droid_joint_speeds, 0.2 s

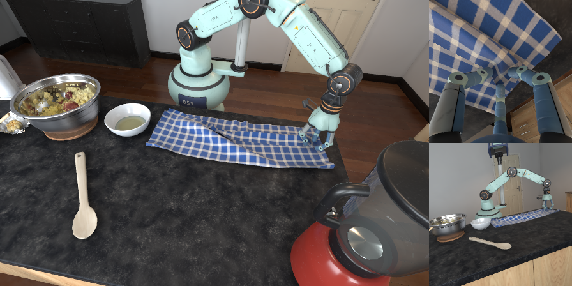R joints -56 49 69 -7 58 -39, 347 524 22, 1 1 -100, -14 99 1, 30, tips 0 -23 147, 20 12 146, -20 12 146. Torso joints 292. Camera 944 243 570, -69 -9 -72, -17 99 3

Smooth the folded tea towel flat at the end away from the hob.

[0.00, 0.02, 0.00, 0.00, -0.01, 0.00, 0.79, 0.000, 0.000, 0.000, 0.000, 0.000, 0.000, 0.000, 0.000, 0.000, 0.000]
